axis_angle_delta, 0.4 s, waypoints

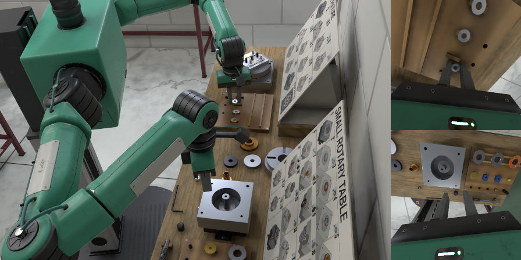R 377 -421 203, 0 0 -100, 3 -100 0, 30. L 493 86 28, 0 0 -100, -100 0 0, 18. Base. Camera 410 -1024 906, -5 74 -67, 99 -4 -12

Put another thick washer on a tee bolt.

right position: 0.0 0.0 0.0; gripper: 3.0
left position: 0.3 0.8 2.1; rotation: -0.19 0.00 0.98 1.0; gripper: 0.0
base: 0.0 0.0 0.0
